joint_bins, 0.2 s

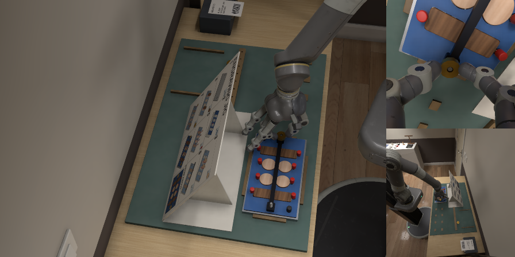R joints 6 14 34 139 -23 34 -8, 375 156 67, 2 2 -100, 78 63 2, 21, tips 0 -24 176, 30 102 174, 0 20 178, -30 99 175. Torso joints 729. Base. Camera 36 1221 1487, 32 -53 -78, -88 -47 -4

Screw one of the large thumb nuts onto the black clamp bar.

129 128 129 128 128 128 123 12 128 123 129 128 124 130 128 137 131 128 128 128 128 128 128 128
